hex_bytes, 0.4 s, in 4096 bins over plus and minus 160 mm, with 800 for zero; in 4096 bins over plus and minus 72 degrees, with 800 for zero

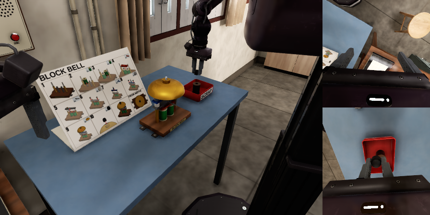R 176 415 944, 0 100 0, -76 0 65, 24. L -219 224 206, 0 100 0, -29 0 -96, 110. Base. Camera 1382, 0 56 83, 100 0 0

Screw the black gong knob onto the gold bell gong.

C5D7E35EB7F3800562DF17FD805803800800800000800800800
